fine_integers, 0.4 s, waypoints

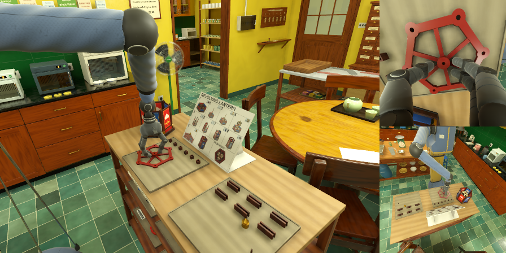R 733 -160 33, -1 -1 -100, -97 25 0, 40, tips 0 -32 176, 15 31 178, -15 31 178. Base. Camera 307 -1088 679, 52 72 -45, 80 -60 -5
73253,-15953,3298,19176,-24742,95,4029,0,-3189,17632,1517,3095,17798,-1517,3085,17795,0,0,0

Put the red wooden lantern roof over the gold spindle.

73210,-15977,2769,19307,-24691,147,1280,0,-2206,17483,1517,2270,17662,-1517,2339,17726,-1,2,-1
